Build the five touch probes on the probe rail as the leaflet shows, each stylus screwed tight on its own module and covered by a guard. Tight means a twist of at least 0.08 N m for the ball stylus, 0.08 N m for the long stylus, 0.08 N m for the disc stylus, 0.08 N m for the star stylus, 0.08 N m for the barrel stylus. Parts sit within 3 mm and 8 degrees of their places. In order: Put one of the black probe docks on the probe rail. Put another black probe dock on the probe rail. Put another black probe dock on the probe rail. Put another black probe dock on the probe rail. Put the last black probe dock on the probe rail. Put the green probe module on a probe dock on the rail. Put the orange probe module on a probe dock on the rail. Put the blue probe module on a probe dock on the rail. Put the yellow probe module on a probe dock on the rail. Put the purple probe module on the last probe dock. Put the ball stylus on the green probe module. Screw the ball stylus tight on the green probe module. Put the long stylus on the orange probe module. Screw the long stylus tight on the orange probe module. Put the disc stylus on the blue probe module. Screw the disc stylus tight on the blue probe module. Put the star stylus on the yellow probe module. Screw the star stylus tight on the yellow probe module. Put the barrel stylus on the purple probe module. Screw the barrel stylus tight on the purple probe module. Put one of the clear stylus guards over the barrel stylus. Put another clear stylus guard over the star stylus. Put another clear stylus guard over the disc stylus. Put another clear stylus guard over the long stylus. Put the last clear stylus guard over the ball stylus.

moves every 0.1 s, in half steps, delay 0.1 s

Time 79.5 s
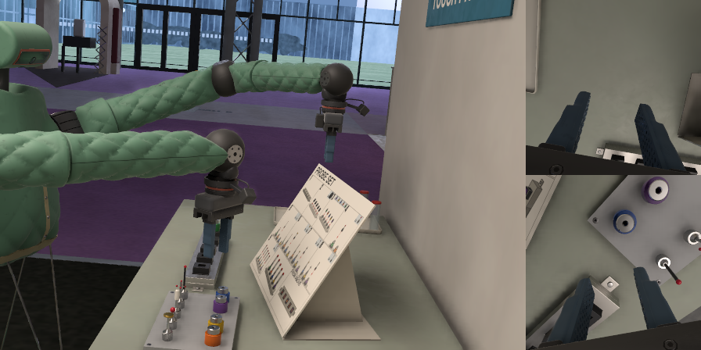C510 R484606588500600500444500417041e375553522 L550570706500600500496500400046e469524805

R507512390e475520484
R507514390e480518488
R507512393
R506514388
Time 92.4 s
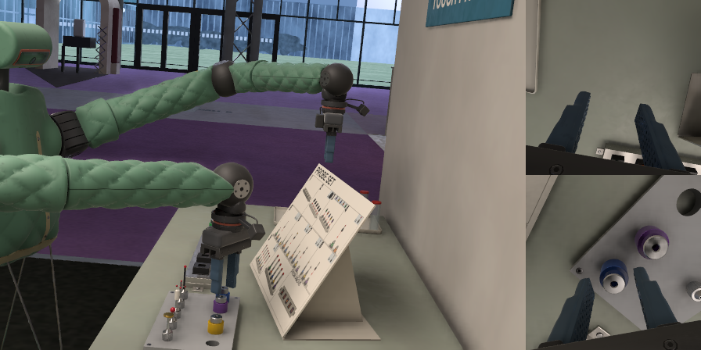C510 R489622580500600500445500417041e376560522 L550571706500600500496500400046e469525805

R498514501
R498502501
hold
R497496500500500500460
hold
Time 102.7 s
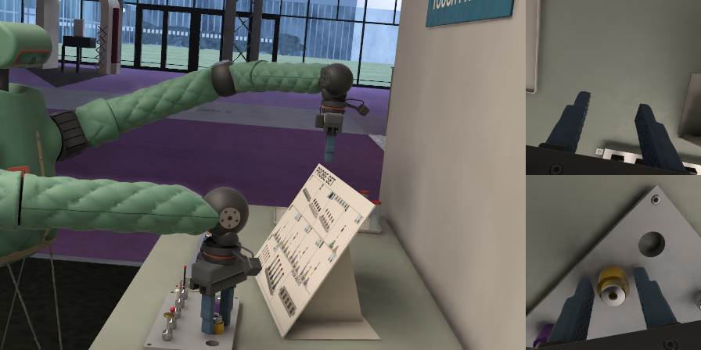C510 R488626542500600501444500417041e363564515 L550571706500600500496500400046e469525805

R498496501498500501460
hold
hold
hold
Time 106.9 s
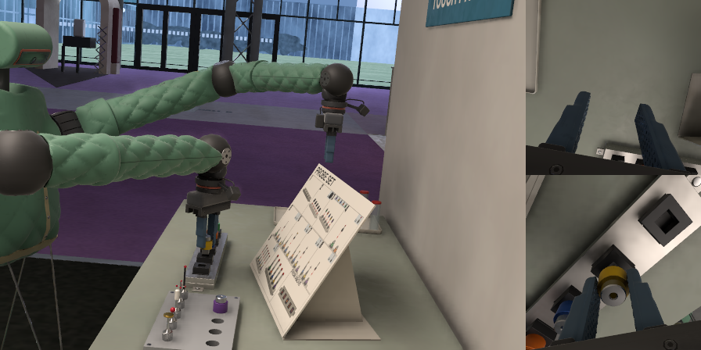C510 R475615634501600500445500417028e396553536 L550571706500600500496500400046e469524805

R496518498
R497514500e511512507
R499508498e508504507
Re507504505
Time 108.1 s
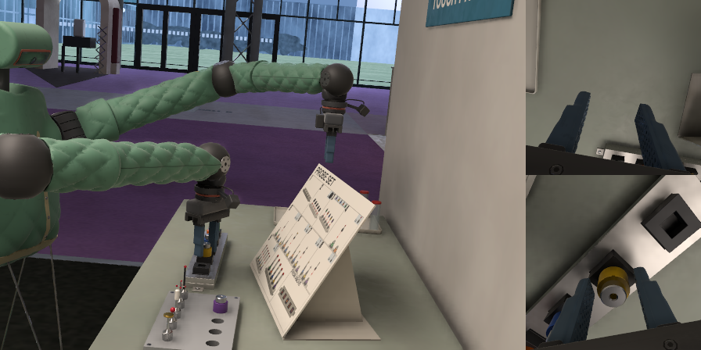C510 R475620634500600500445500417041e396554536 L550571706500600500496500400046e469525805

R498468497
R500450487
R503438475
R509440444
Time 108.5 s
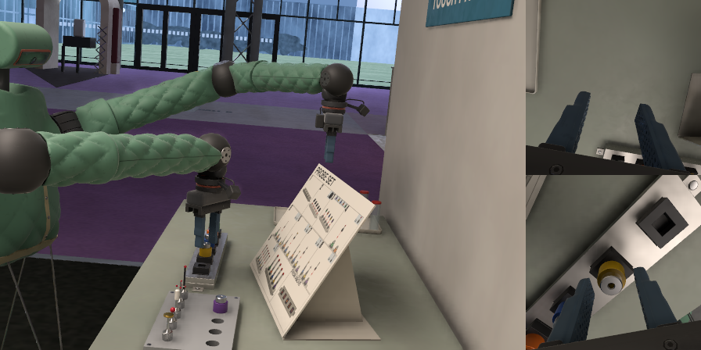C510 R476612633501600500445500417041e395552536 L550571706500600500496500400046e469525805

R514454415
R519472395e458500470
R521484389
R520494387
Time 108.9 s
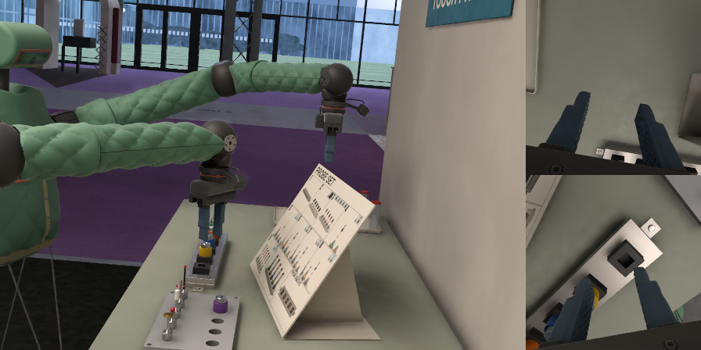C510 R479604615501600500445500417041e387550530 L550571706500600500496500400046e470525805

R520502387
R521508389
R522514386e475520482
R520520390500502500500e478516485
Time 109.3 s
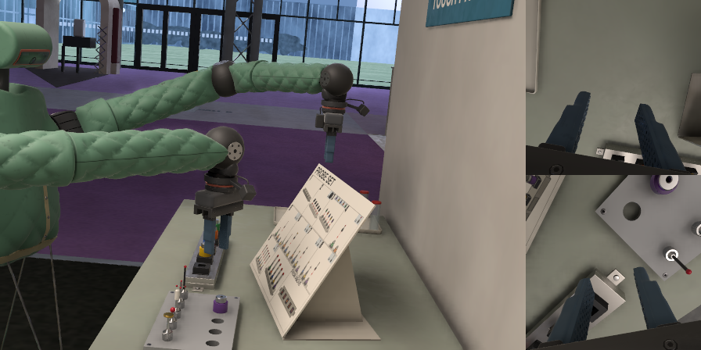C510 R484606592500600500445500417041e378553524 L550571706500600500496500400046e469525805

R519524395
R516530411
R512532432
R506528457
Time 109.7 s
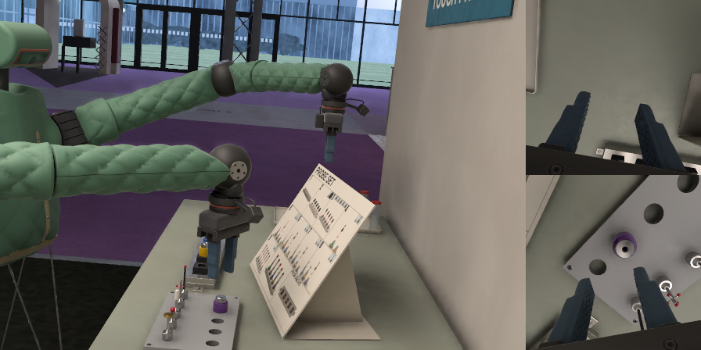C510 R488612571500600501444501417041e372556520 L550571706500600500496500400046e469525805

R501522479
R499510496
hold
hold
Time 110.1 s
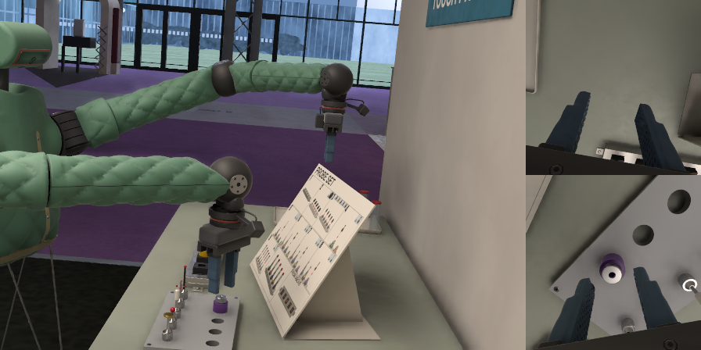C510 R488616567500600500444500417041e370559519 L550571706500600500496500400046e469524805

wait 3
R498496501
R500496503
hold
hold
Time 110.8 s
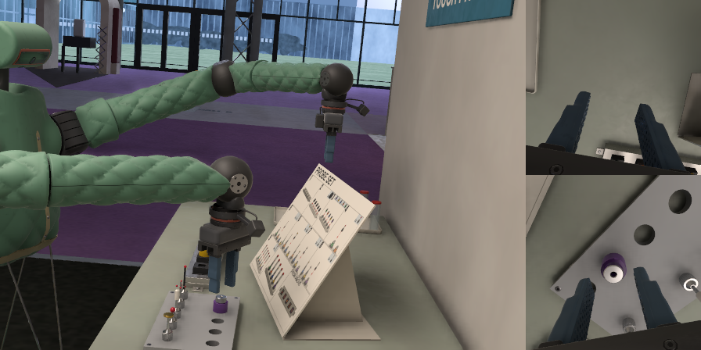C510 R489616567500600500444500417041e370559519 L550571706500600500496500400046e469524805

hold
R497512500
R497528500
R497542500
R498542501
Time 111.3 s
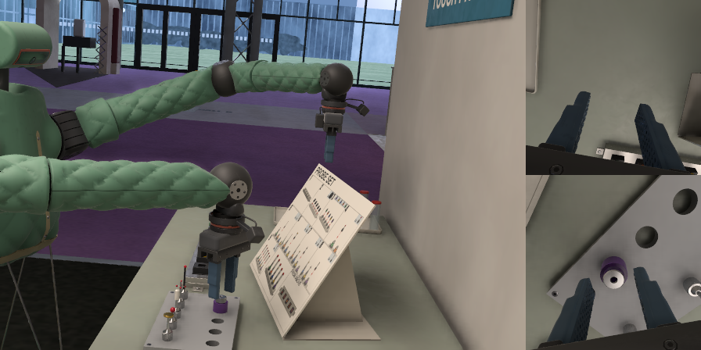C510 R489620567500600500444500417041e371560519 L550571706500600500496500400046e469524805

R497532502
R498514501
R497502500
hold
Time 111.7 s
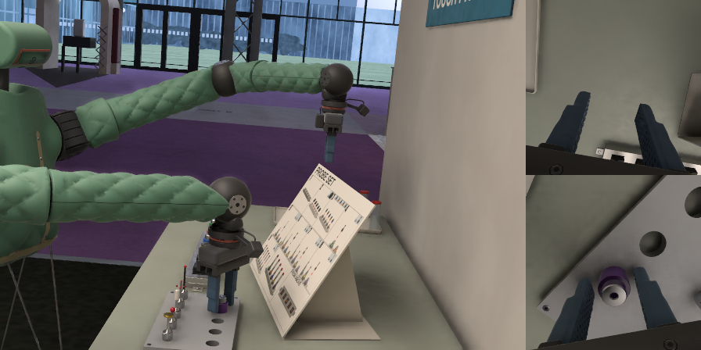C510 R489626567500600500444500417041e371563519 L550571706500600500496500400046e469524805

R498496501497500500460
hold
R498496501500500500500
hold
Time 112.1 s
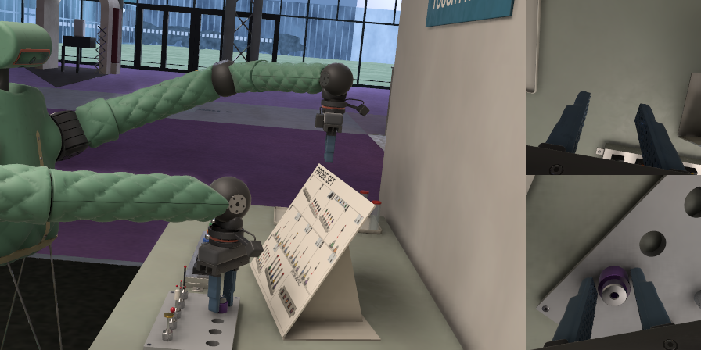C510 R489626567500600499444499417028e371563519 L550571706500600500496500400046e469524805

hold
hold
hold
R498486501
R498472501e513492507
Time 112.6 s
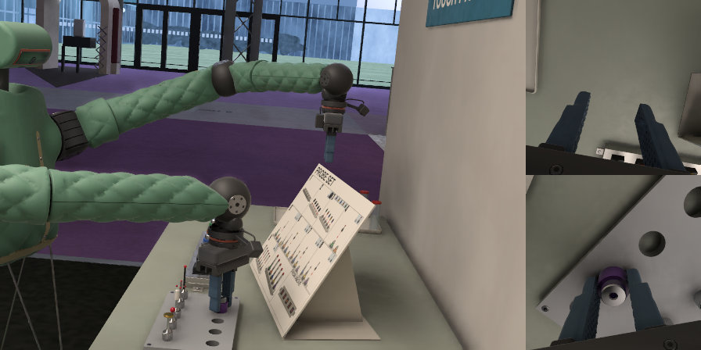C510 R488626567500600500444500417028e371563519 L550571706500600500496500400046e469524805

R497454505e515484509
R494444515e516480510
R487448538e520484512
R480460565e524486514
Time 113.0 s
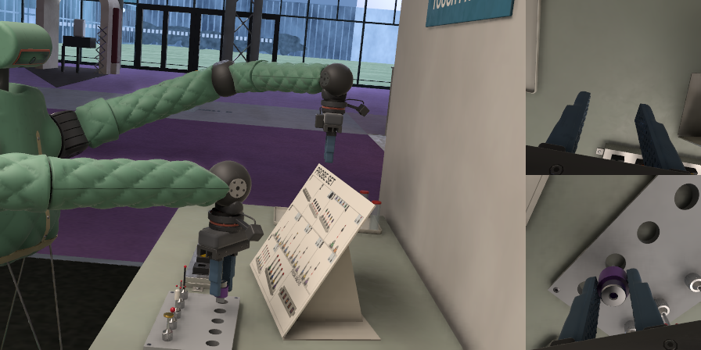C510 R488617569500600500444500417028e371559519 L550571706500600500496500400046e469524805

R475474584e528488516
R471482595
R469488602
R468494605
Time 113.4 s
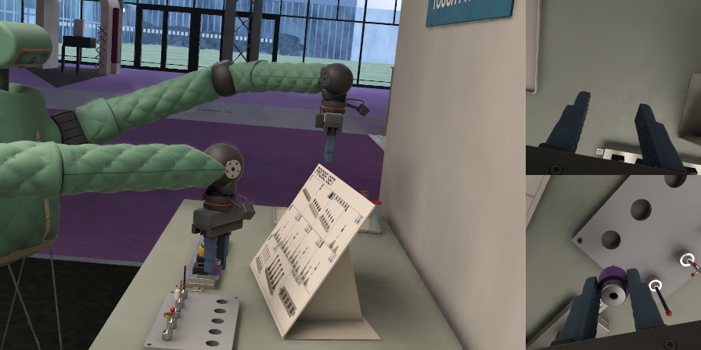C510 R483612587500600499444500417028e373555521 L550571706500600500496500400046e469524805

R469498599
R471500595
R475502584e539498523
R478502566e536498523
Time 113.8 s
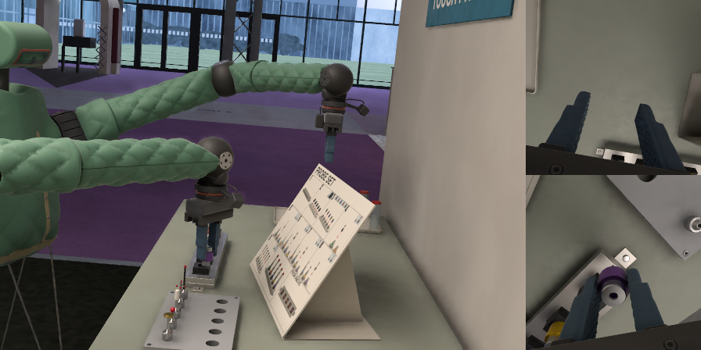C510 R477612607500600499444500417028e380555525 L550571706500600500496500400046e470525805

R484500544e525500516
R490498526
R496498511
hold
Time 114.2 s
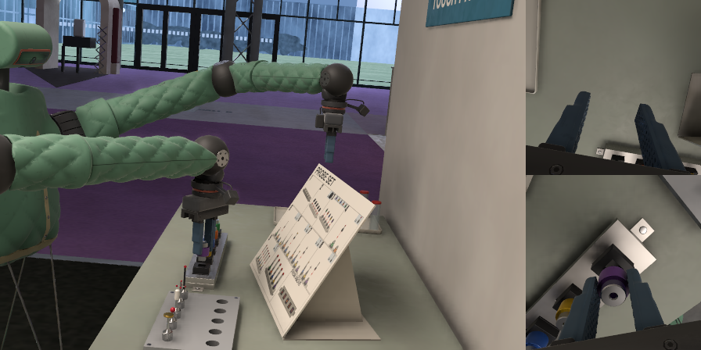C510 R475613616500600500444500417028e384553527 L550571706500600500496500400046e470524805

hold
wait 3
R496496498
hold
hold
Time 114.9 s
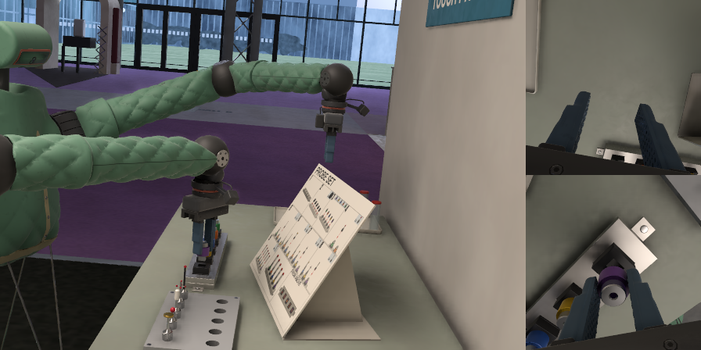C510 R475613616500600500444500417028e384553528 L550571706500600500496500400046e469524805

hold
R499506498
R499516498
R499522498
R497520500
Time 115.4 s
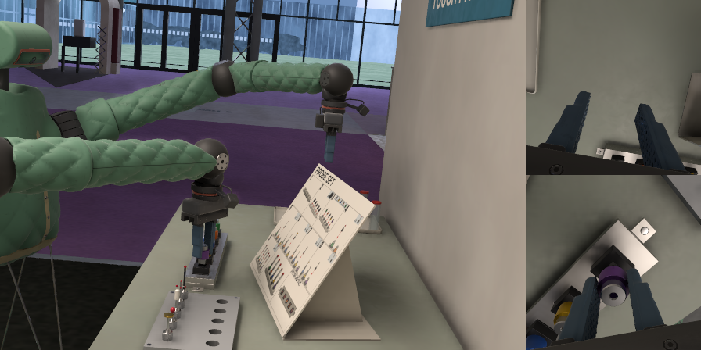C510 R475616616500600500444500417028e384554527 L550571706500600500496500400046e469524805

R497516500
R497514500
R497508500
hold
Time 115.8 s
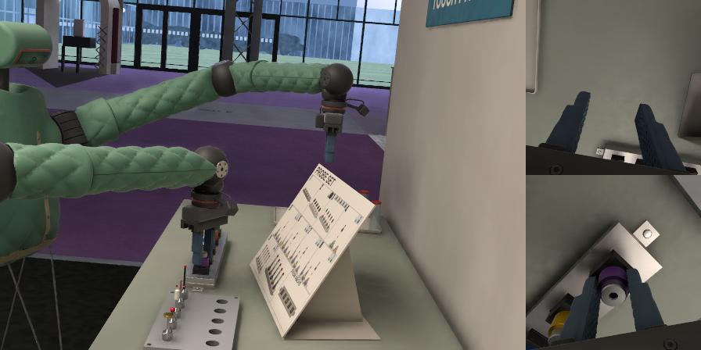C510 R475619616500600500444500417028e385556527 L550571706500600500496500400046e469524805

hold
R497500500501500502513
hold
hold
hold
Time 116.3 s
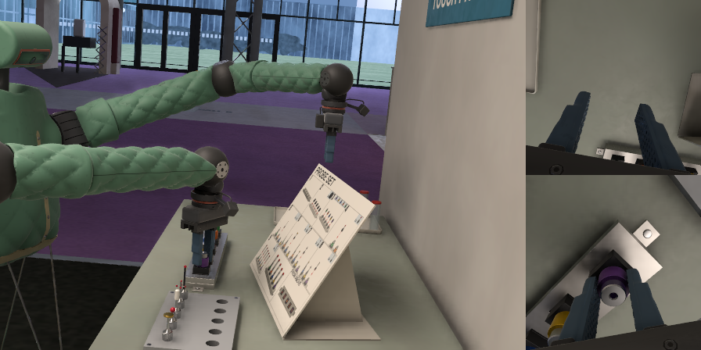C510 R475619616500600500444500417036e385557527 L550571706500600500496500400046e470524805

R497490500
R497478500
R498460494502496499500
R498442484500494500500
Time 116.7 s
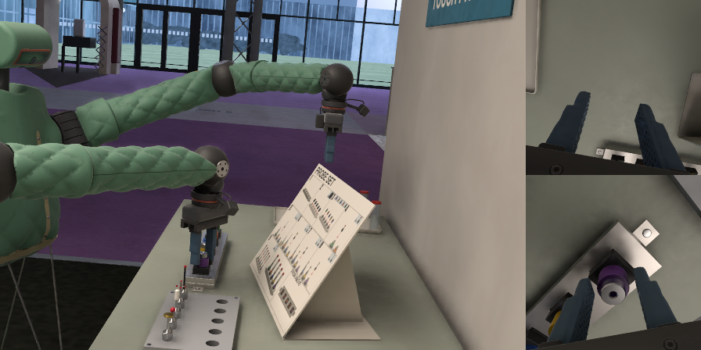C510 R475618616500600500444500417041e385556527 L550571706500600500496500400046e469524805

R494434461500492500494e481478492
R492440432500492500500
R488450408500490500500
R488464395500486500500
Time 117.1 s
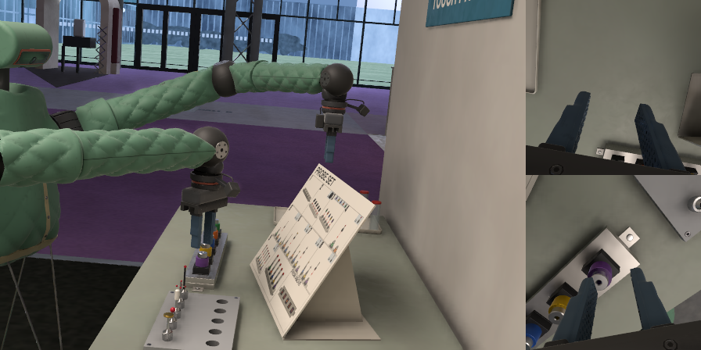C510 R474606608500600500448500414035e379551525 L550571706500600500496500400046e470524805

R487476390500486500500e446510471
R488486389500486500500e449510474
R488492389499486498500e450514476
R488498389499486498500e451516477
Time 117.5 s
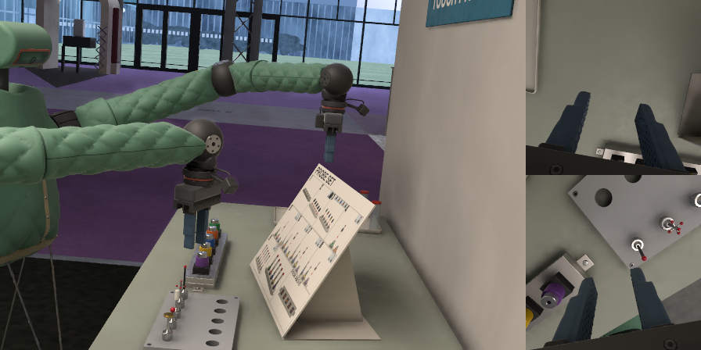C510 R472601586500600501457500410035e365552518 L550571706500600500496500400046e470525805

R488504392500486500500
R488512392498486501500
R488522395498486501500
R488530402499488498500
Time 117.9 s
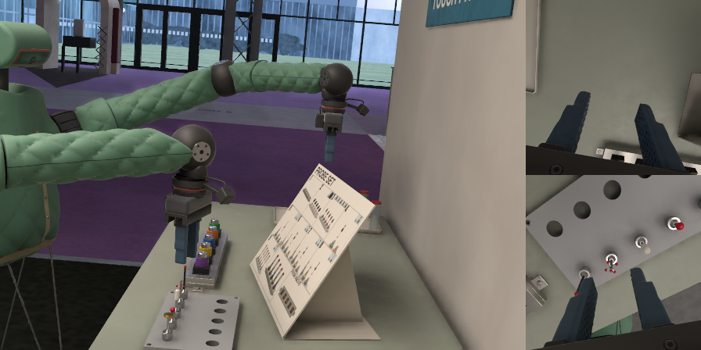C510 R470603563500600501467500406035e353556513 L550570706500600500496500400046e470525805

R490540416499490498500e477522490
R491546438500492500500
R496540463500494500500
R496532482
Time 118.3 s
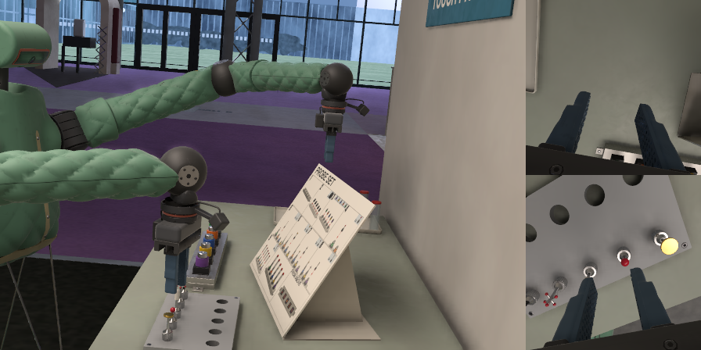C510 R468611545500600501474501403035e346560510 L550570706500600500496500400046e470524805

R499518496497498500500
hold
hold
hold
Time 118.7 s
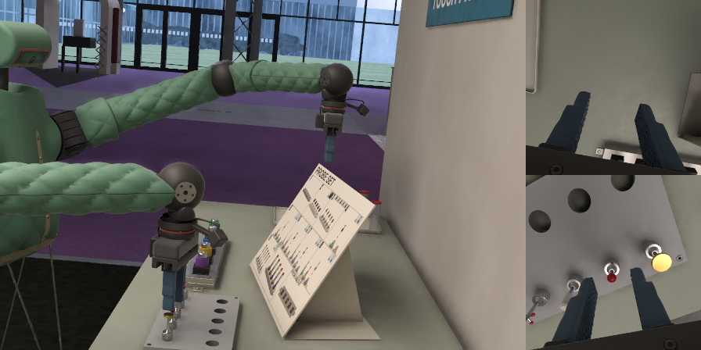C510 R468616543500600500476500403035e345562510 L550571706500600500496500400046e470524805

hold
hold
R499496506
hold
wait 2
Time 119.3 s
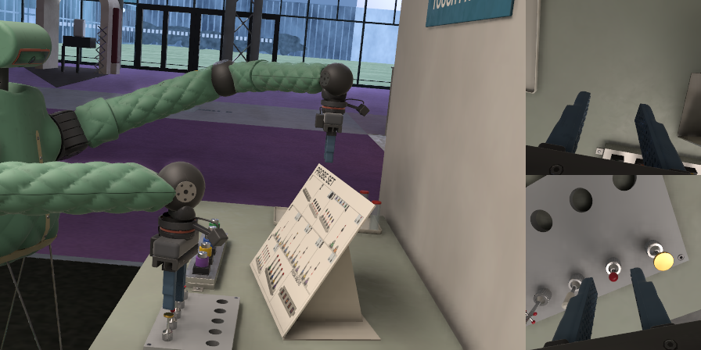C510 R468616543500600500476500403035e345562510 L550570706500600500496500400046e470524805

R498512501
R498530501
R498544501
R498542501
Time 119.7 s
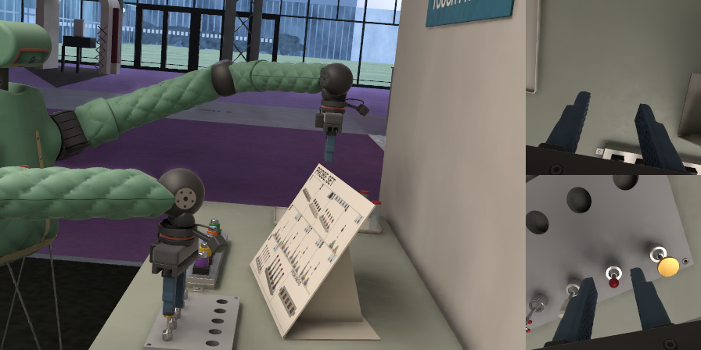C510 R468620543500600500476500403035e345563509 L550570706500600500496500400046e470524805

R497530502
R498514504
hold
R498498501
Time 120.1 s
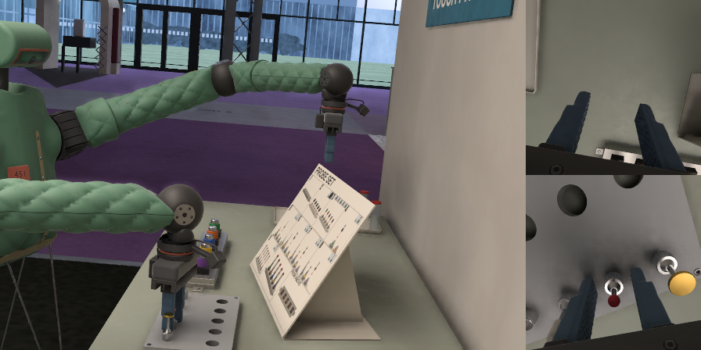C510 R468626543500600500476500403035e345566509 L550570706500600500496500400046e470524805

R498496501500500500466
hold
hold
hold
hold
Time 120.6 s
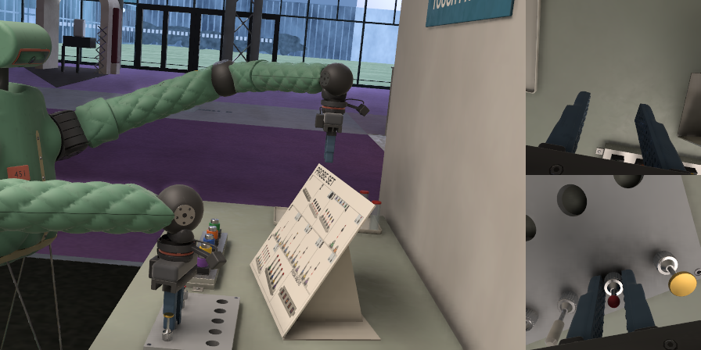C510 R468626543500600500476500403017e345566509 L550570706500600500496500400046e470524805

hold
R498494501
R498482501e514490504
R500466503
R499440506
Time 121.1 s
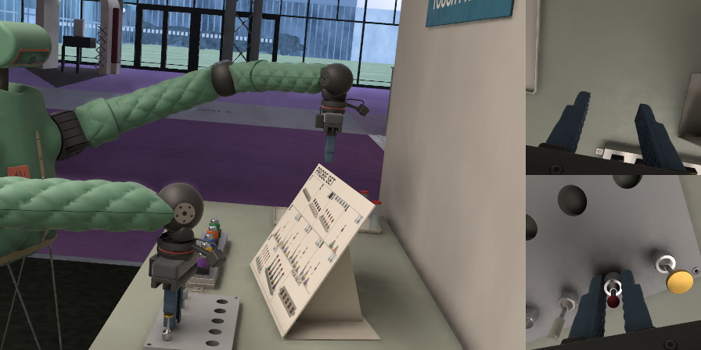C510 R468624543500600500476500403016e345565509 L550571706500600500496500400046e470524805

R500420516
R500414538500496500500
R504420566500494500500
R504438589500490500500e549476517
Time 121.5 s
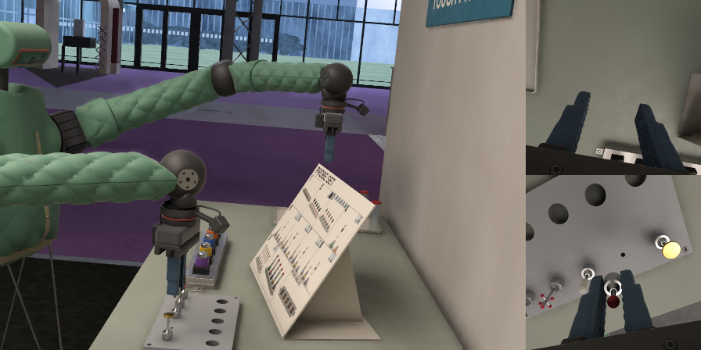C510 R468609548500600500478500403016e346561510 L550570706500600500496500400046e470525805

R505450603500488500500e555472520
R504464612500484500500
R506474613500482500500
R504480614501478502500
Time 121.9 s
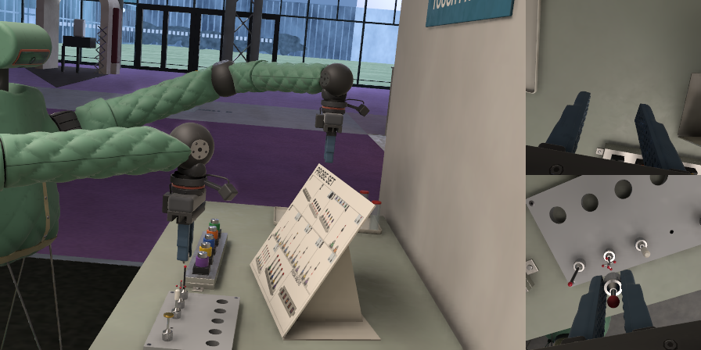C510 R469601569500600500487500401016e354555513 L550571706500600500496500400046e470525805

R505484616501476502500e573488531
R505490616500472500500e572488532
R505492616502470499500e575490537
R503498613502470499500e574496538
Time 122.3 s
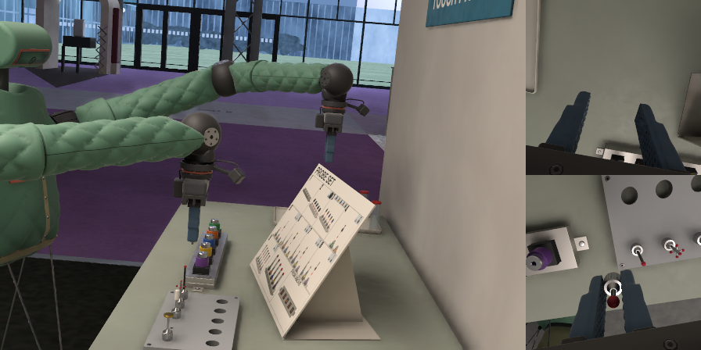C510 R471598592500600500505500400016e367552518 L550571706500600500496500400046e470524805

R504498614500470500500e576496541
R503500613500470500500e580500546
R504502612500470500500e580500549
R504504614502468499500e581502553
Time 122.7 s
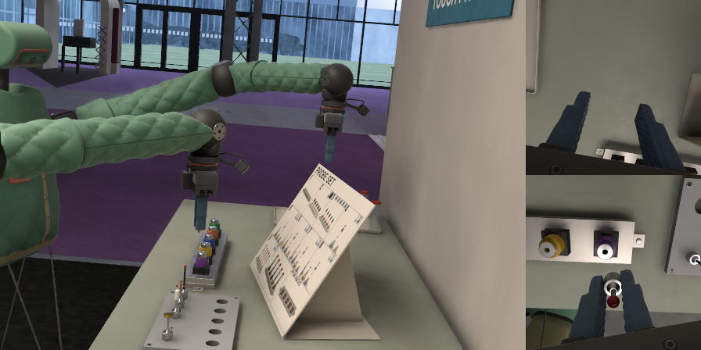C510 R473599616500600500527500404016e381550526 L550571706500600500496500400046e470525805

R504506614502468499500e583506559
R504506612500470500500e580504562
R504508612500470500500e579508565
R503508610502470499500e575510565
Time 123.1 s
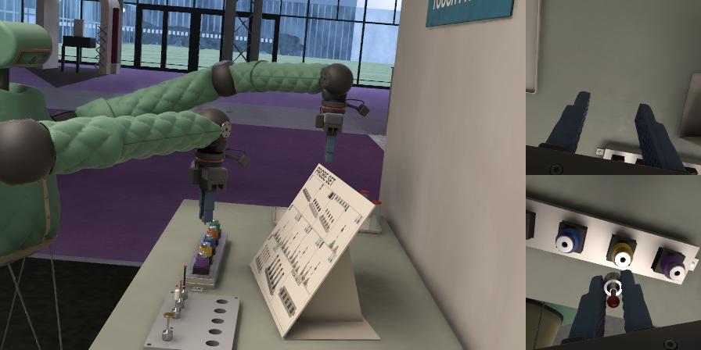C510 R474601640500600499547499412016e397548537 L550571707500600500496500400046e470524805

R503508613502470499500e577508574
R503510613500474500500e575508578
R503510613500478500500e574514580
R504512612502480499500e569516580
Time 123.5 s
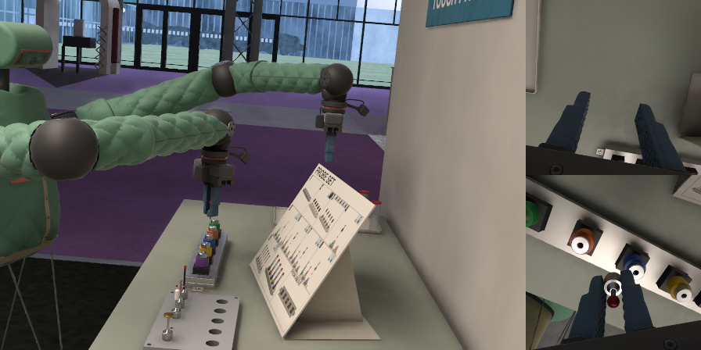C510 R476603663500600499564500423016e411548552 L550571707500600500496500400046e469525805

R504512604502484499500e562510581
R503512590500486500500
R500508574500490500500
R500504551502494499500
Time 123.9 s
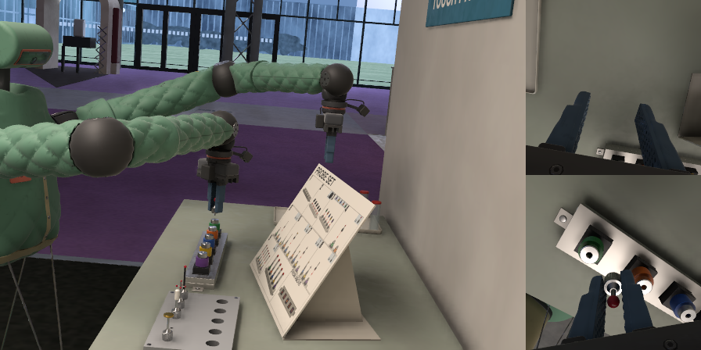C510 R477606684500600499572500431016e424549568 L550571707500600500496500400046e470524805

R498502530502496499500
R497500512
hold
hold
